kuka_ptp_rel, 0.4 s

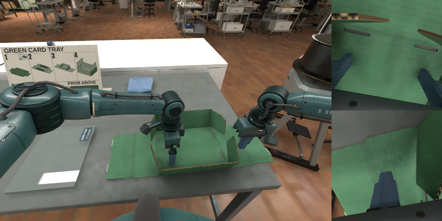R joints 91 69 -107 110 -92 72 -139, 407 -318 38, 0 7 -100, -1 100 7, 0. L joints 86 2 -104 80 88 -75 -12, 439 -56 15, 0 0 -100, 100 1 0, 110. Torso joints 373. Base. Head -6 41. Camera 112 -8 488, 75 -7 -66, -10 -100 0

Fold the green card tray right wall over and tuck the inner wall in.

R: PTP_REL {A1 -2.34, A2 4.33, A3 2.80, A4 -12.21, A5 11.67, A6 -1.96, A7 -19.61}
R: GRIP(0.4)
